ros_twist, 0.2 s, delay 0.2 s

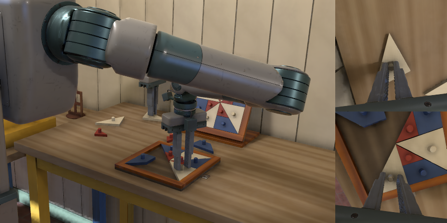R 441 -212 856, 0 0 -100, 93 -37 0, 26. L 778 197 848, 0 0 -100, -100 -8 0, 11. Base. Camera -541 -922 1423, 75 59 -31, 63 -78 3

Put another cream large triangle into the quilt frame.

right_twist: {linear: {x: 0.102, y: -0.031, z: 0.042}, angular: {x: 0.00, y: 0.00, z: 0.00}}
right_gripper: {position: 0.026}
left_twist: {linear: {x: -0.134, y: -0.127, z: 0.053}, angular: {x: 0.00, y: -0.02, z: -0.19}}
left_gripper: {position: 0.000}
cmd_vel: {linear: {x: 0.000, y: 0.000}, angular: {z: 0.00}}
